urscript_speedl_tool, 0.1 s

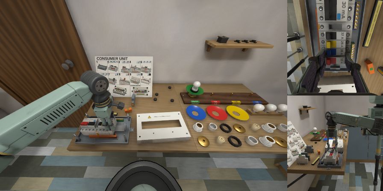R -167 433 276, 0 100 0, 1 0 100, 44. Base. Head 0 42. Camera 517, 0 67 74, 100 0 0

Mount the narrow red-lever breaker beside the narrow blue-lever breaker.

speedl(in_tool([-0.005, 0.000, 0.023, 0.00, 0.00, 0.00]), a=5)
rq_move(181)
set_base([0.000, 0.000, 0.00])
set_head([0.00, 0.00])
